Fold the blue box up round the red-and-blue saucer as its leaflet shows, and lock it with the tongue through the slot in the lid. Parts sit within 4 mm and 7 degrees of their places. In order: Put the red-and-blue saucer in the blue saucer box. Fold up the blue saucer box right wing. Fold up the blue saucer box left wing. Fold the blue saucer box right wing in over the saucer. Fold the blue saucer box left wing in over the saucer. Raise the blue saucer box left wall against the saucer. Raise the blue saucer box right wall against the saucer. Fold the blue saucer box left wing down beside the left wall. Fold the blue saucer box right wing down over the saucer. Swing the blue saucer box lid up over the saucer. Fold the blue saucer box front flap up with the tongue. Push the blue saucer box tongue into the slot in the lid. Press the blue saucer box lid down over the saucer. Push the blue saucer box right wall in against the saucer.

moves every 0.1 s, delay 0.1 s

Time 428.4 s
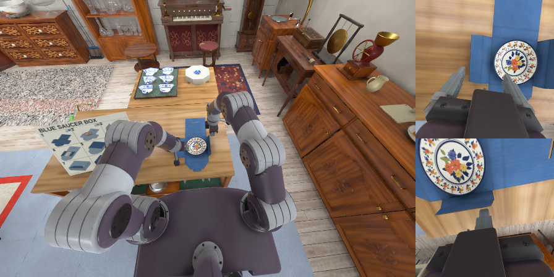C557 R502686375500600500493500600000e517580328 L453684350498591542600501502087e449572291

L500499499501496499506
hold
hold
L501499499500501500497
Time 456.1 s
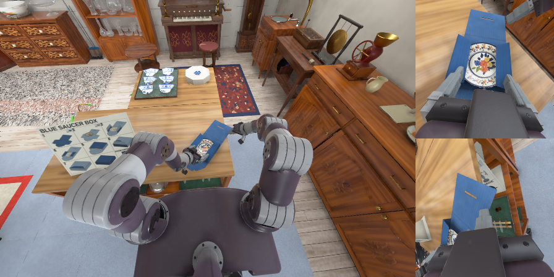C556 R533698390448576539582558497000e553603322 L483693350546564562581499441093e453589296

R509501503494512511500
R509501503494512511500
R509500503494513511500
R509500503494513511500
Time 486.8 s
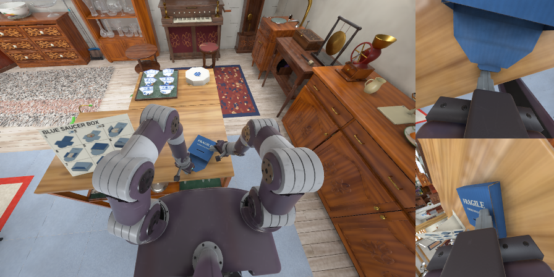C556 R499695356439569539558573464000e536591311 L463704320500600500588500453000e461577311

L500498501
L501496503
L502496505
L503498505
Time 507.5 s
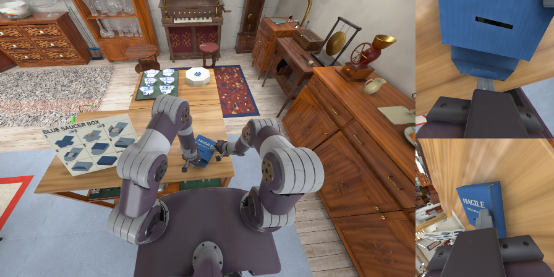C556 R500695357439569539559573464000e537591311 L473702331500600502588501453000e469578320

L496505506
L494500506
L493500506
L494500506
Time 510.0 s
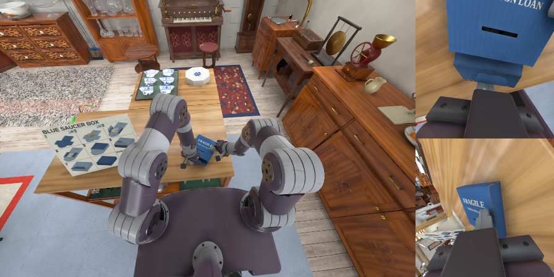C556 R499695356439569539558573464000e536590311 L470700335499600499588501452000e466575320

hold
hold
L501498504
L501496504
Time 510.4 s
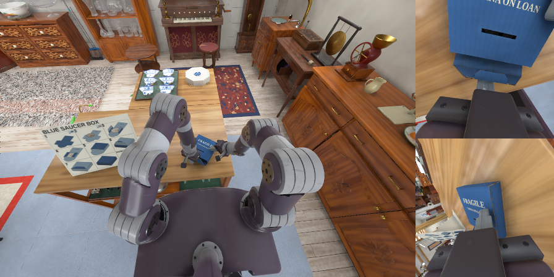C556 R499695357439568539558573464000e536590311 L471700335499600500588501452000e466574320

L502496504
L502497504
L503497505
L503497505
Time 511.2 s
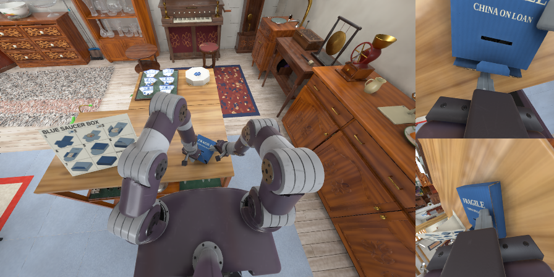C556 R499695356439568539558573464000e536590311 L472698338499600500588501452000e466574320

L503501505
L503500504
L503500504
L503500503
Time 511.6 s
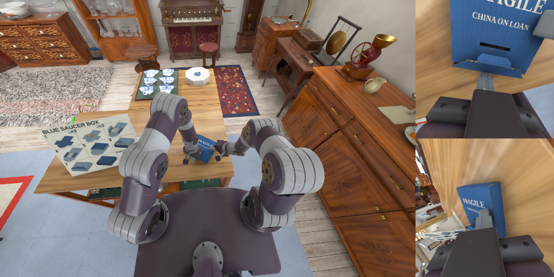C556 R499695356439568539558573464000e536590311 L473698340499600500588501452000e467574320

L502500502
L501500501
L501500501
hold
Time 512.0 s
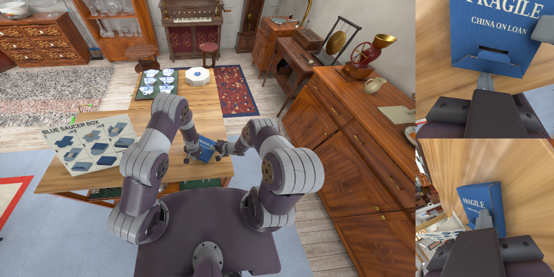C556 R499695356439568539558573464000e536590311 L474698340499600500588501452000e467575320

hold
hold
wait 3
L498499498505504498500
L496499497510508496500
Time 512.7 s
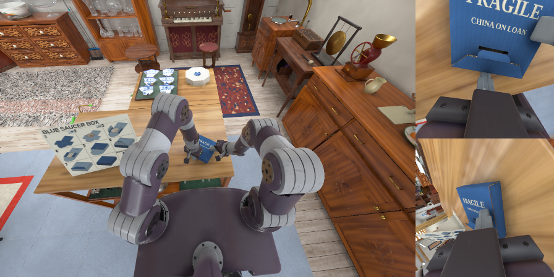C556 R499695356439568539558573464000e536590311 L474698340500600501588501452000e467574320

L497499495512509494500
L498500495512509493500
L500500495512508494500
L500500498513508495500
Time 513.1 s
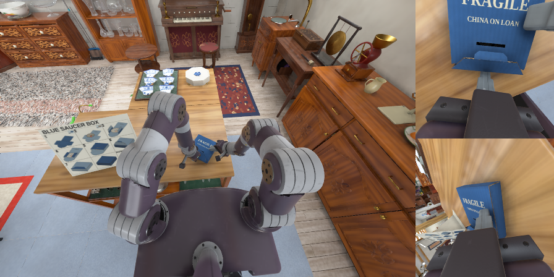C556 R499695356438568539558573464000e536590311 L473698339509598517581503441000e464573319

L500500499513508496500
L500500500512509496500
L500500500511511499500
L500501499510515501500
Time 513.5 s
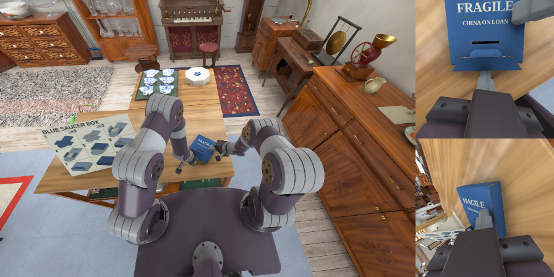C556 R499695356438568539558573464000e536590311 L473698338518593533573510432000e462576320

L501501499509516503500
L501501500509516504500
L501501500510516504500
L500501500510516504500
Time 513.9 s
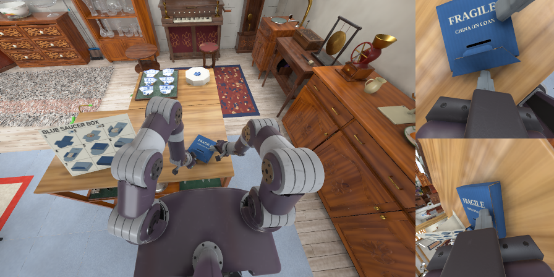C556 R499695356439569539558573464000e536590311 L473699338522589541555523420000e462579320

L500501500510516505500
L501501500510516506500
L501500500510515506500
L501500501510515505500
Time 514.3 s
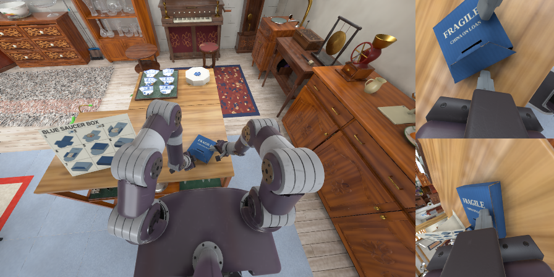C556 R499695356439569539558573464000e536590311 L473699338526584548533539414000e461583321

L501500501510515505500
L501500501511515506500
L501500501511514507500
L501500501511514507500
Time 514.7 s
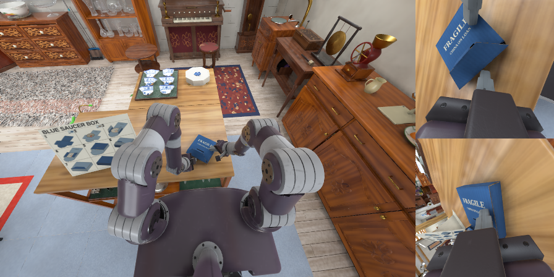C556 R499695356439569539558573464000e536590311 L474699339530579554511553416000e459587322

L502499501511514507500
L502498501511513507500
L501498502512513508500
L501499501512513508500
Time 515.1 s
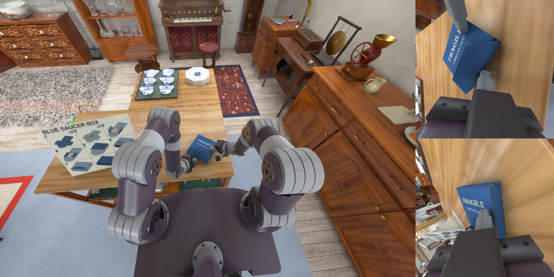C556 R499695356439569539558573464000e536590311 L474699339533573560489566426000e458591322

L501499501512513508500
L501498501511512508500
L500498501507507505500
L500499500e501508517
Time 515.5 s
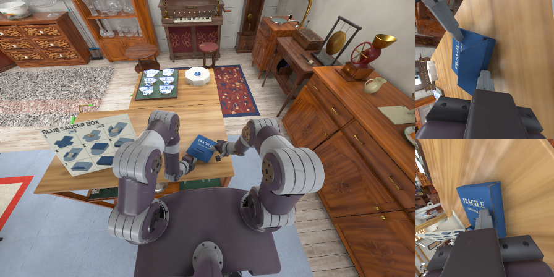C556 R499695356439569539558573464000e536590311 L474698340536567565468574441000e457594322

Le502508517
Le502506517
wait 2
L501498501500500500514
L502497502500500500513
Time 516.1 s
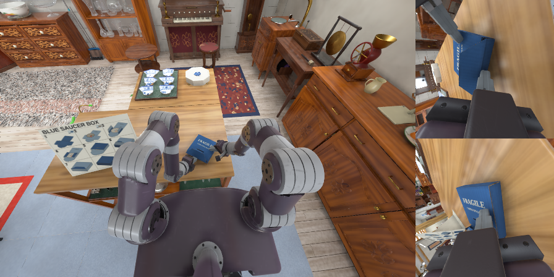C556 R499695356438568539558573464000e536590311 L474698340536567565468575442000e457594322

L502496503
L501497502500500500506
L502497503
L502497504500500500507
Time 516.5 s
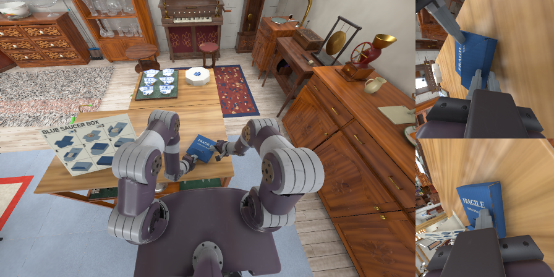C556 R499695356439568539558573464000e536590311 L475697341536567565468574442020e458592322

L503496505
L503496506499500500506
L503496506
L502496506498500501500
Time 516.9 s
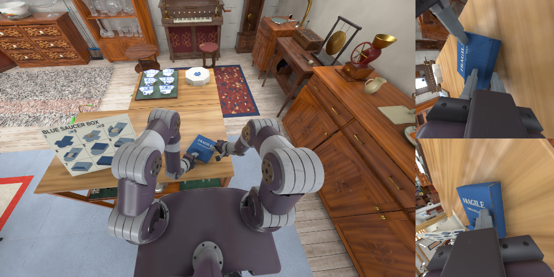C556 R499695356438568539558573464000e536590311 L476696343536567565468574441032e458590322

L502498504498500502500
L503499503497500502500
L503499502496500502500
L502499502496500502500
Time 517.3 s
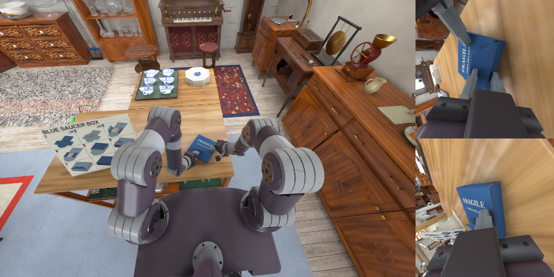C556 R499695356438568539558573464000e536590311 L477695345535570562466571438033e460586321

L502500502496500502500
L502500502496500502500
L501500501
hold
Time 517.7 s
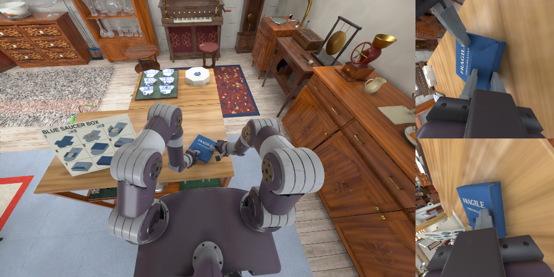C556 R499695356439568539558573464000e536590311 L478695345532575558464566434033e461583320

hold
L500500501497500501500
L500501501495500503500
L501501502494500504500
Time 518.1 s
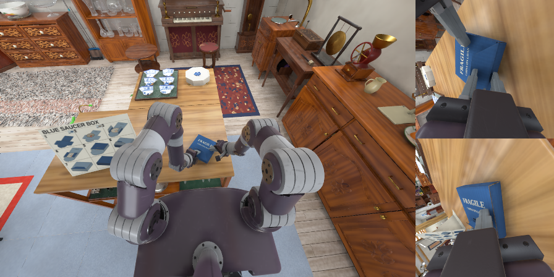C556 R499695356439568539558573464000e536590311 L478695346532577556463564433033e462582320

L501501501494500504500
L501500501494500503500
L501500500494500503500
L500500501494500503500
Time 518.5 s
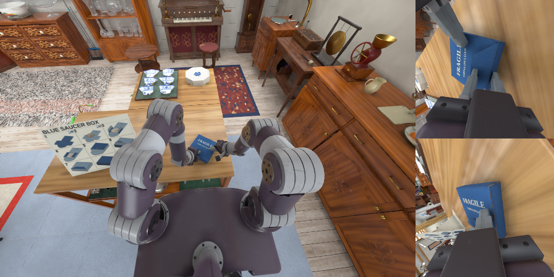C556 R499695356438568539558573464000e536590311 L478696346527583549460556427033e463578319

L500500501494500503500
L500500501494500503500
L500500501495500503500
L500500500497500502500
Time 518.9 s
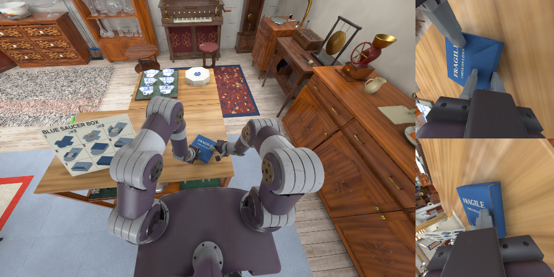C556 R499695356438568539558573464000e536590311 L478696346523588541457547423033e464576318

hold
hold
hold
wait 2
L500501500
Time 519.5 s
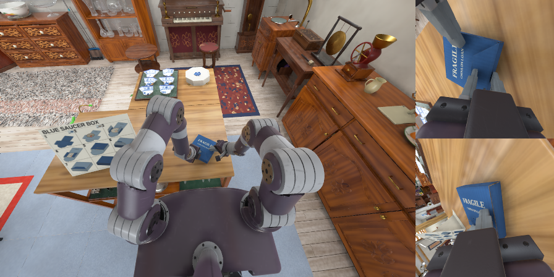C556 R499695356438568539558573464000e536590311 L478696346522589540457545422033e464575318

hold
hold
hold
L500501501498500501500
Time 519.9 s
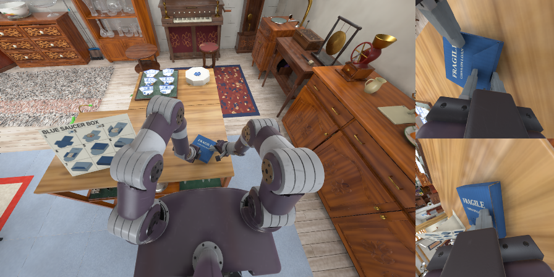C556 R499695356438568539558573464000e536590311 L478696346522589540457545422033e464575318

L500501501496500502500
L500501501496500502500
L500501501496500502500
L500501501496500502500
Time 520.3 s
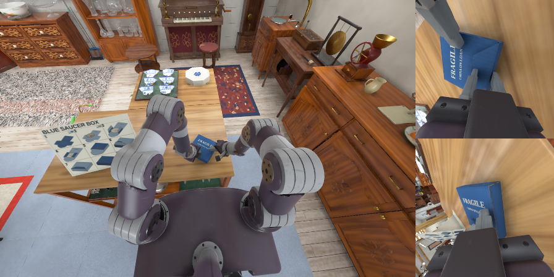C556 R499695356438568539558573464000e536590311 L478696346520592534455540420033e464575318

L500501500497500502500
L500501500498500502500
L500502500498500501500
L500502500498500501500
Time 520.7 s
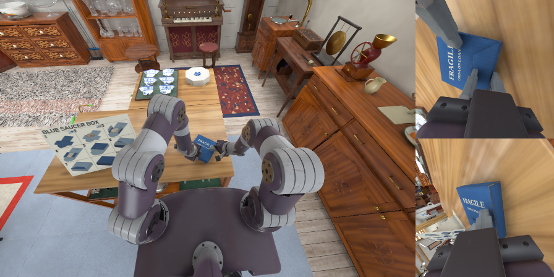C556 R499695356438568539558573464000e536590311 L478697346517594531454535418033e465575318

L499503500
L499503500499500500500
L499504500
L499504500499500501500
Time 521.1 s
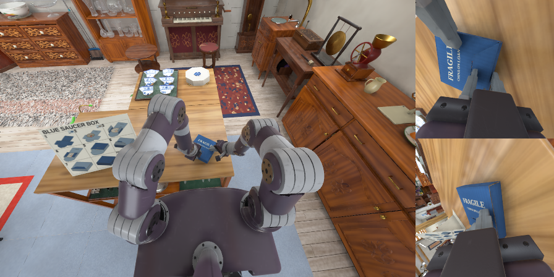C556 R499695357438568539558573464000e536590311 L478697347517594530454534418033e465575319

hold
hold
L499502500
L499501500
L499499499
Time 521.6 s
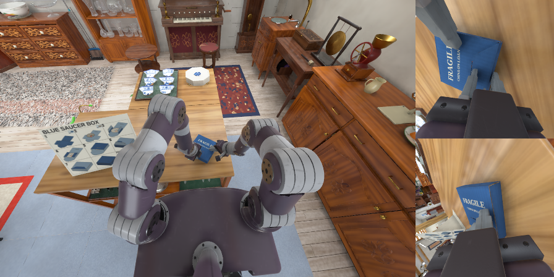C556 R499695356438568539558573464000e536590311 L478697347517594530454534418033e465575318

L499497499
L499495497500500500500
L498493496501500499500
L497493496502500499500
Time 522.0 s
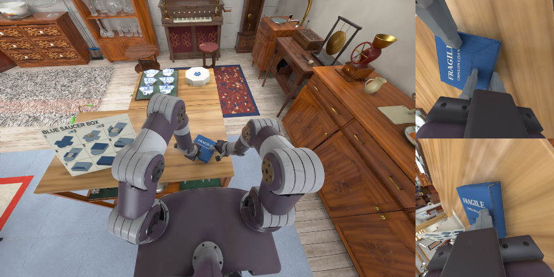C556 R499695356438568539558573464000e536590310 L478696346517594529454534418033e465573317

L496494495502500499500
hold
hold
hold
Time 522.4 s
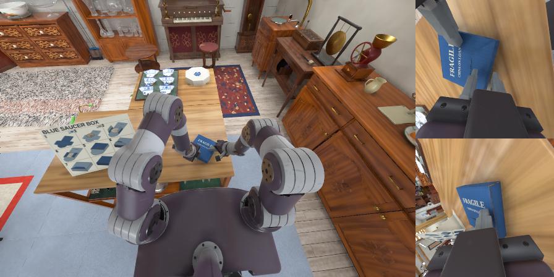C556 R499695356438568539558573464000e536590311 L477694344518593532455536419033e464571317

hold
R500504497
R500503497
R500502496
R500501496
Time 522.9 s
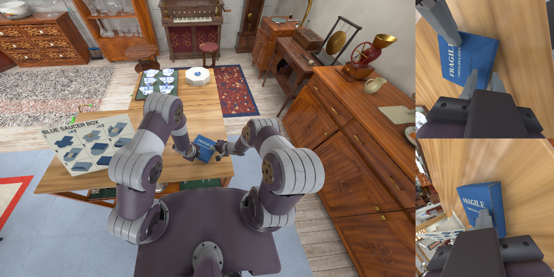C556 R499695356439569539558573464000e536590310 L477694344518593531455536419033e464571316

R500499496
R500498496
R500496497
R500494498
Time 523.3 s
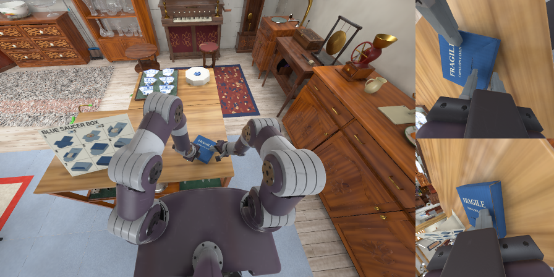C557 R499694355439569538559572463000e536589309 L477694344518593531454536419033e464571316

R503493497
R505493496
R508493495
R508493495
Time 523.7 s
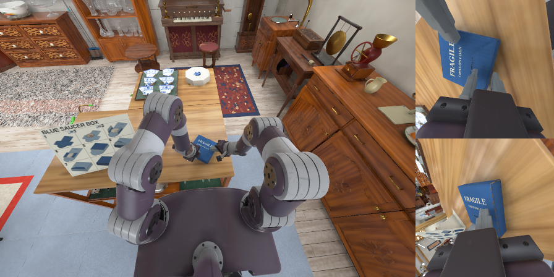C557 R501691353439570538559572463000e537586308 L477694344518593531454536419033e464571316

R506495496
hold
hold
hold
hold
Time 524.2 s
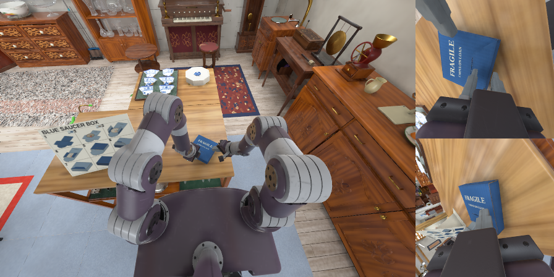C557 R503690353439570538559572463000e539585307 L477694344518593531455536419033e464571316

R507501502 L497494500501500499507
R515502506 L494489501502500499514
R518502509 L493486501503500499500
R517502509 L492487501502500499516
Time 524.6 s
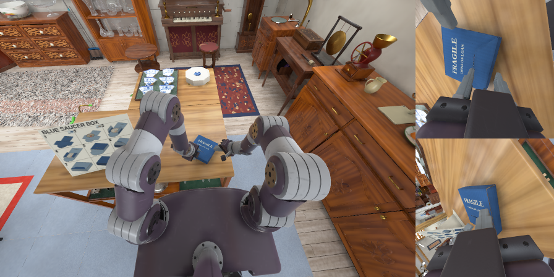C557 R508691355439569538559572463000e542586309 L475690344519592534455539419047e461569315

R514506510 L487484503503500498500
R512509512 L481480505503500498516
R511511512 L477478506503500498500
R511512511 L477478507503500498515
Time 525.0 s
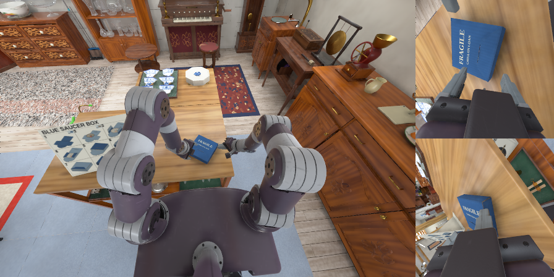C557 R513695360439569538559572463000e546590313 L468683346521590537456543421079e454562312

R507516510 L478479508504500498500
R502518508 L480481507504500499500
R500512505 L487488504
L495495501
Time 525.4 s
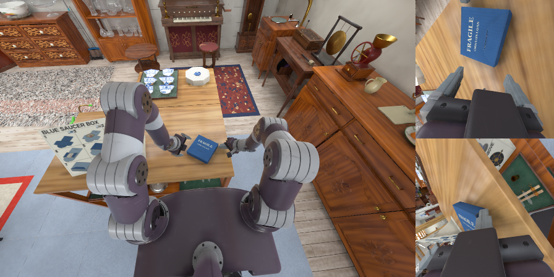C557 R515701364439569538559572463000e547597316 L461675349523588541457547423094e446557309

hold
hold
hold
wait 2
L500499499
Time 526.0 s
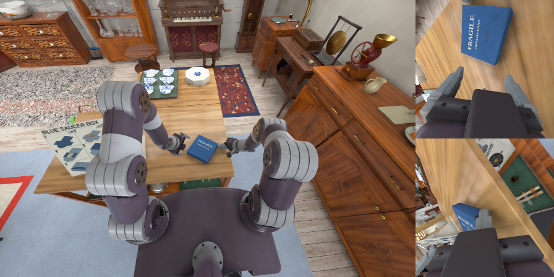C557 R515701364439570538559572463000e547597316 L461675350523588541457547423094e446557309

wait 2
L499499499500500499500
hold
R498500500 L500499499
R497500503
R496500504
